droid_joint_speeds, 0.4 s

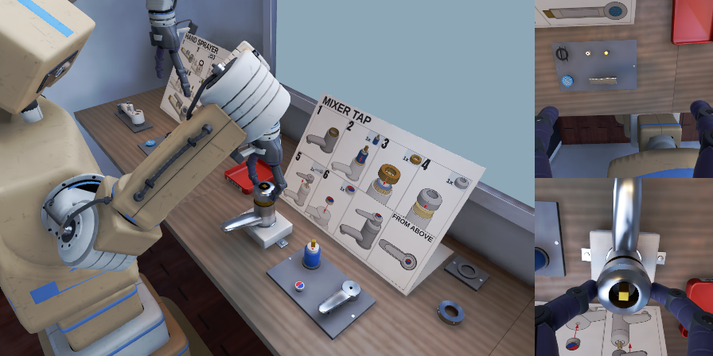R joints 139 21 -123 101 -68 38 75, 401 -213 128, 0 0 -100, 0 100 0, 45, tips 0 -31 146, 0 31 146. L joints 155 1 -126 75 -84 66 -123, 382 148 271, 0 0 -100, 0 -100 0, 126, tips 0 75 146, 0 -74 147. Torso joints 380. Base. Camera -17 -727 677, 50 61 -62, 77 -64 0

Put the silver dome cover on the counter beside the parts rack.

[0.13, -0.04, 0.01, -0.11, -0.11, 0.17, -0.11, 0.76, 0.000, 0.000, 0.000, 0.000, 0.000, 0.000, 0.00, 0.00, 0.00, 0.00, 0.00, 0.00, 0.00, 0.00, 0.000, 0.000, 0.000, 0.000, 0.000, 0.000, 0.000, 0.000, 0.000, 0.000]
